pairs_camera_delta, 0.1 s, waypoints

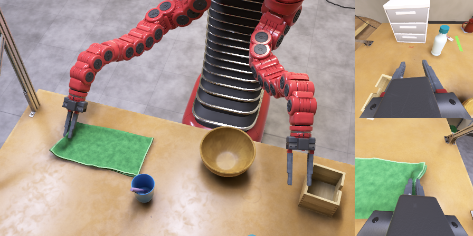R -412 62 1651, -26 96 14, -95 -28 11, 8. L 376 196 1351, -4 100 -3, -100 -4 3, 47. Camera 1409, 0 -59 -81

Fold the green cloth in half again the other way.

R: position x=+0 y=+0 z=-1 rotation rx=+0.0 ry=-0.2 rz=+0.2 grip=-4 | L: position x=-1 y=-1 z=+1 rotation rx=+0.2 ry=+0.3 rz=+0.0
